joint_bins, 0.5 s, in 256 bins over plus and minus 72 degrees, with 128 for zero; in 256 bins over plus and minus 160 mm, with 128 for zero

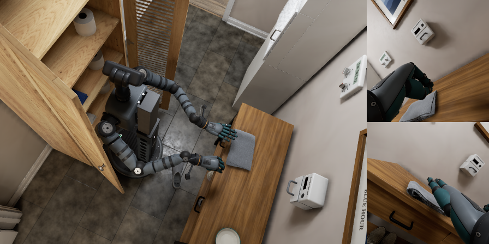R joints -50 26 -130 86 4 -54 -57, -535 -153 844, -58 -2 -81, -81 -3 58, 30, tips 56 104 74, 27 143 96, 4 154 102, -17 144 98, -40 123 85. L joints -65 23 -126 75 -10 -38 -48, -589 99 948, -69 -15 -71, 69 15 -70, 0, tips 13 -40 124, 22 -49 125, 5 -50 125, -13 -51 122, -27 -53 109. Torso joints 605. Camera -346 549 2402, 4 -39 -92, -91 -39 13

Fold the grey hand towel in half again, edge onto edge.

131 130 127 132 132 129 125 81 128 128 128 128 128 128 128 127 129 128 128 128 128 128 128 128 128 128 128 128 128 128 0 128 128 128 128 128 128 128 128 128 128 128 128 128 128 128 128
